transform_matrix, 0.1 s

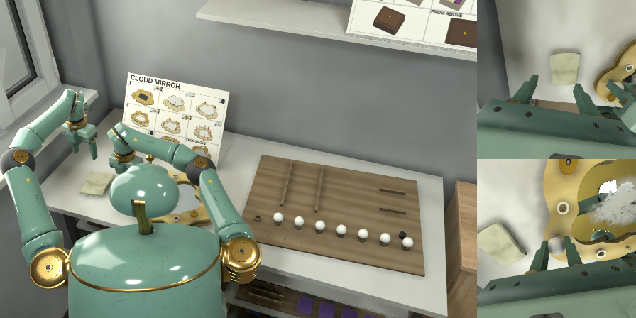R 586 112 68, 0 0 -100, -48 -88 0, 29. L 674 270 141, 0 -1 -100, -46 -89 0, 70. Base. Camera -585 -162 1163, 76 -7 -65, -7 -100 2
right matrix: 0.879 -0.476 -0.001 0.586 -0.476 -0.879 0.000 0.112 -0.001 0.000 -1.000 0.068; gripper: 0.029
left matrix: 0.886 -0.463 0.001 0.674 -0.463 -0.886 -0.006 0.270 0.004 0.005 -1.000 0.141; gripper: 0.070
base: 0.000 0.000 0.000

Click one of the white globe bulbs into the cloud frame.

right matrix: 0.879 -0.477 -0.004 0.586 -0.477 -0.879 -0.002 0.112 -0.003 0.003 -1.000 0.070; gripper: 0.022
left matrix: 0.886 -0.463 0.001 0.674 -0.463 -0.886 -0.006 0.269 0.003 0.005 -1.000 0.141
